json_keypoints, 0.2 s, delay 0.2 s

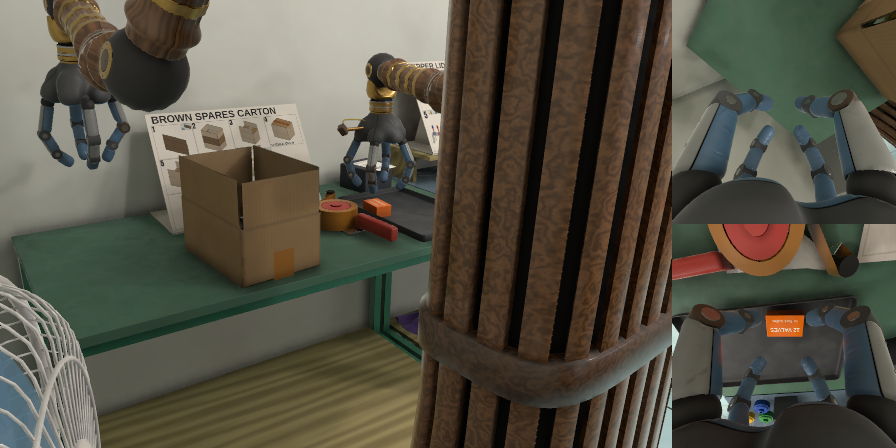R 643 -395 892, 0 0 -100, 56 -83 0, 90, tips 0 -55 179, 55 0 179, 0 55 179, -55 0 179. L 744 292 1034, 7 -2 -100, -9 -100 1, 50, tips 0 35 179, 35 0 179, 0 -35 179, -35 0 179. Base. Camera -439 622 1296, 73 -59 -33, -63 -78 1
{"right": {"points": [643.0, -395.3, 1012.3, 612.0, -349.5, 892.3, 673.4, -441.2, 892.3], "thumb": [0.0, -55.0, 178.8], "index": [54.9, -0.1, 178.8], "middle": [-0.4, 54.9, 178.7], "ring": [-54.9, -0.1, 179.0]}, "left": {"points": [735.5, 293.7, 1153.5, 740.6, 256.7, 1034.2, 746.9, 326.8, 1033.5], "thumb": [0.0, 34.7, 178.9], "index": [35.1, 0.2, 179.0], "middle": [0.0, -35.2, 178.6], "ring": [-34.9, -0.1, 178.9]}, "base": [0.0, 0.0, 0.000]}

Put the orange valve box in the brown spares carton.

{"right": {"points": [643.1, -394.9, 968.8, 612.2, -348.9, 848.8, 673.8, -441.0, 848.8], "thumb": [0.0, -55.1, 179.3], "index": [55.3, -0.5, 179.2], "middle": [-0.4, 54.8, 178.8], "ring": [-54.7, -0.1, 178.9]}, "left": {"points": [735.5, 293.6, 1153.6, 740.5, 256.4, 1034.2, 746.9, 326.9, 1033.6], "index": [35.6, 0.4, 179.3], "middle": [-0.1, -35.3, 179.1], "ring": [-34.6, -0.1, 178.7]}, "base": [0.1, 0.0, 0.000]}
